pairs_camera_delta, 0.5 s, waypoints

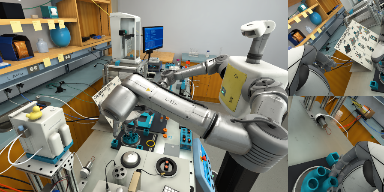R -86 228 970, -4 91 42, -94 12 -33, 12, tips 16 35 134, 25 66 135, 7 61 134, -11 60 131. L -128 103 620, -14 74 65, 43 64 -63, 104, tips 9 10 133, 25 -112 135, 6 -113 135, -11 -113 131. Base. Camera 731, 3 -89 -46

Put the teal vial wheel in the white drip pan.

R: position x=-1 y=+15 z=+8 rotation rx=-0.1 ry=+1.0 rz=-0.8 grip=-12 thumb thumb_x=-2 thumb_y=+19 thumb_z=-6 index index_x=-2 index_y=-15 index_z=-5 middle middle_x=+0 middle_y=-5 middle_z=-2 ring ring_x=+0 ring_y=-1 ring_z=+0 | L: position x=+0 y=+0 z=+0 thumb thumb_x=+0 thumb_y=+0 thumb_z=+0 index index_x=+0 index_y=+0 index_z=+0 middle middle_x=+0 middle_y=+0 middle_z=+0 | base forward=+0 left=+0 turn_left=+0.0
